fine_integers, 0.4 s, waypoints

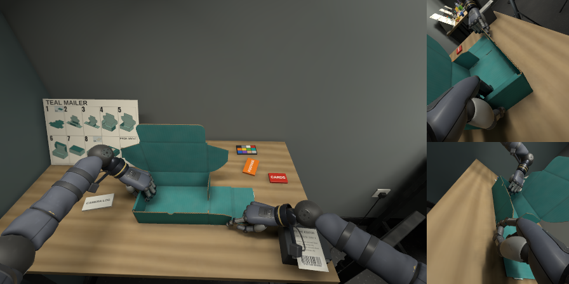R 455 -102 870, 9 25 -96, 29 92 27, 0, tips 33 78 95, 29 110 122, 5 40 64, -10 37 59, -22 37 54. L 548 275 896, 0 5 -100, 5 100 5, 3, tips 16 -41 122, 18 -59 124, 4 -59 123, -13 -58 120, -27 -59 109. Base. Camera 132 1 1523, 77 2 -64, 3 -100 0
45547,-10250,87027,4716,30303,4094,0,3316,7774,9474,2862,10993,12151,507,3985,6391,-986,3739,5857,-2203,3728,5432,54839,27505,89609,797,31375,798,286,1633,-4101,12201,1799,-5901,12434,377,-5872,12290,-1286,-5828,11981,-2694,-5873,10858,0,0,0

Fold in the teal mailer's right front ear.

47305,-10053,87019,4721,30321,4083,0,3291,7853,9482,2871,10993,12072,506,3986,6381,-994,3735,5886,-2197,3752,5492,54906,27555,88783,737,31439,884,0,1531,-7212,10399,1987,-3740,11429,445,-4859,11924,-1185,-5456,11869,-2689,-5879,10857,-7,4,0
